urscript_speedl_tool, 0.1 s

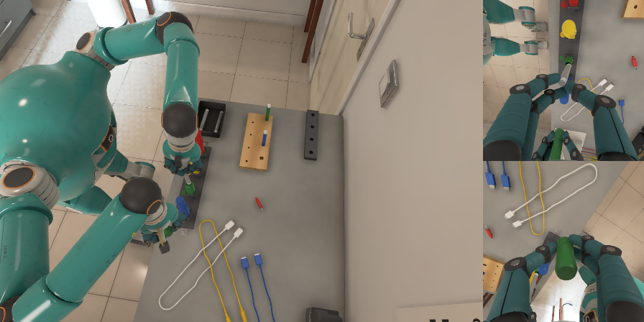R -174 758 201, 0 100 0, -91 0 -40, 16, tips 0 -17 145, 12 15 146, -12 17 146. L -146 741 363, -13 99 2, 98 13 -15, 0, tips 0 10 145, 12 -12 147, -12 -1 144. Base. Camera 948, 1 89 47, 100 -2 0

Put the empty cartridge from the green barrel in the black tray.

speedl(in_tool([0.000, 0.000, 0.000, 0.00, 0.00, 0.00]), a=5) # right
rq_move(254) # right
set_thumb([0.000, -0.010, 0.008]) # right
set_index([0.000, 0.000, 0.000]) # right
set_middle([0.000, 0.000, 0.000]) # right
speedl(in_tool([0.103, 0.077, -0.081, 0.00, 0.00, 0.00]), a=5) # left
rq_move(255) # left
set_thumb([0.000, 0.000, 0.000]) # left
set_index([0.000, 0.000, 0.000]) # left
set_middle([0.000, 0.000, 0.000]) # left
set_base([0.000, 0.000, 0.00])
